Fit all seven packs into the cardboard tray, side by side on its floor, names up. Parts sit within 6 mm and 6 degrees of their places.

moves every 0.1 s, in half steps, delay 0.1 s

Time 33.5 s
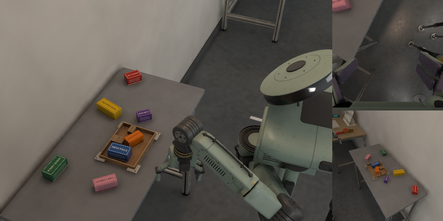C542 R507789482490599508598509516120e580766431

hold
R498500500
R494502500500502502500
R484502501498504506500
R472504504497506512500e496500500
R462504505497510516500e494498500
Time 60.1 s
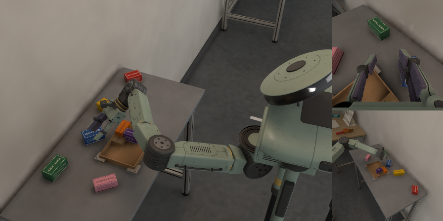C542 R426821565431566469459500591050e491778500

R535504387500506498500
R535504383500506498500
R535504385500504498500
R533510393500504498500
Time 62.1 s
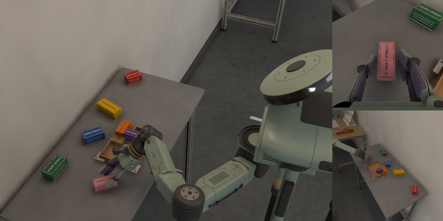C542 R440836521430567475466500594050e514783452

hold
hold
hold
hold
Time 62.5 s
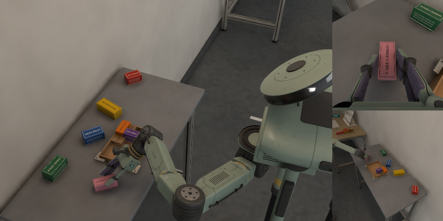C542 R441836520430567475466500594037e514783452

hold
R500496500500500500490
R500484500500500500490
R500470500500500500490
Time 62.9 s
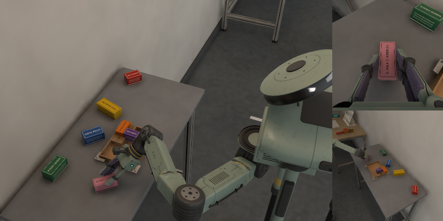C542 R441836520430567475466500594037e514783452

R500464500
R500466500
R500480500
hold
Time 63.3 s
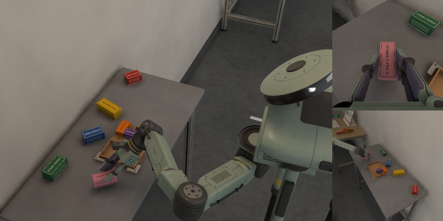C542 R441829520430567475466500594036e516780452

hold
R503478510500504500500
R512456523500508500500
R526450544500514500500
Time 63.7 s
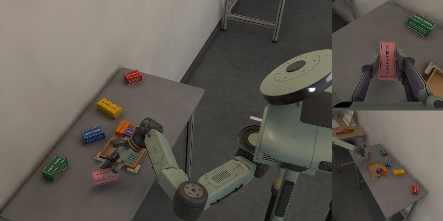C542 R441825522430567476468500595036e516779452

R536460567500522500500
R545476587500528500500e486482523
R552488596500532500500e480488528
R554494602500534500500e476490530
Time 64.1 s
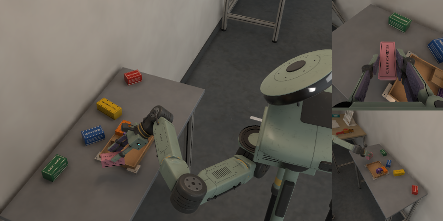C542 R448818535427567487482500598036e514774455

R557498604502536500500
R557500604502534500500
R556500602500534500500
R554504600500534500500
